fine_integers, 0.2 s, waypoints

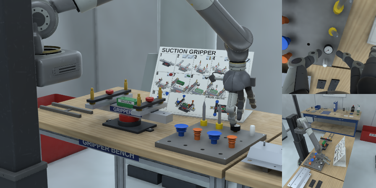R 598 -413 74, 4 0 -100, 99 13 4, 45, tips 0 -35 176, 30 125 157, 0 33 178, -30 125 157. Base. Camera -924 -1084 555, 79 57 -24, 58 -81 -1
59767,-41340,7361,20557,23394,363,4499,0,-3492,17571,3034,12482,15683,0,3338,17786,-3034,12476,15656,0,0,0

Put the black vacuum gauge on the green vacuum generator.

59824,-41266,5243,20564,23397,363,4574,0,-3542,17581,3034,12450,15678,0,3377,17794,-3034,12482,15649,0,-1,2
